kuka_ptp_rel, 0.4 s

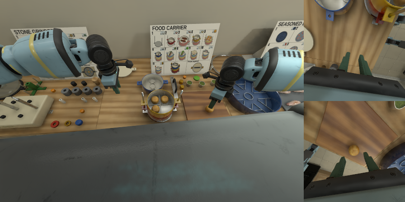R joints 119 65 -120 119 84 -80 8, 373 -357 91, -14 -14 -98, 71 -71 0, 55. L joints 110 33 -97 104 88 -83 -22, 470 133 147, 0 0 -100, -100 5 0, 27. Torso joints 459. Base. Head -6 60. Camera 147 -7 558, 49 -5 -87, -10 -99 0

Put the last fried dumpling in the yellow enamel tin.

R: PTP_REL {A1 -0.95, A2 -0.22, A3 -1.38, A4 -0.26, A5 -1.39, A6 1.87, A7 0.36}
L: PTP_REL {A1 0.10, A2 0.01, A3 0.05, A4 0.06, A5 0.03, A6 -0.06, A7 0.04}
